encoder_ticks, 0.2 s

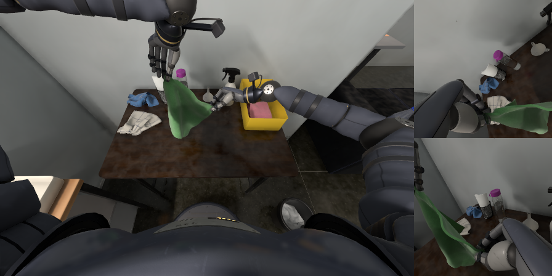R joints 69 45 -83 95 118 -30 17, 541 -22 883, -35 75 -57, 91 42 1, 0, tips 15 39 125, 21 53 126, 3 49 126, -13 47 121, -28 49 109. L joints 126 22 -112 101 87 -92 83, 531 126 1033, -14 28 -95, -95 -30 5, 0, tips 13 -38 126, 21 -52 126, 3 -52 127, -13 -47 122, -28 -49 109. Torso joints 603. Base. Head 0 57. Camera 120 0 1300, 54 0 -84, 0 -100 0
2838,2555,1109,3124,3391,1706,2247,0,15,39,125,21,53,126,3,49,126,-13,47,121,-28,49,109,3483,2301,769,3195,3032,996,2987,0,13,-38,126,21,-52,126,3,-52,127,-13,-47,122,-28,-49,109,603,0,0,2048,2049,2701

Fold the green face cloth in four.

2923,2599,1045,3187,3297,1702,2343,0,16,58,118,20,40,121,4,43,123,-13,47,121,-28,48,109,3480,2352,774,3282,2980,1059,3004,0,17,-59,118,20,-41,122,4,-44,124,-13,-47,122,-28,-49,109,602,0,0,2048,2049,2701
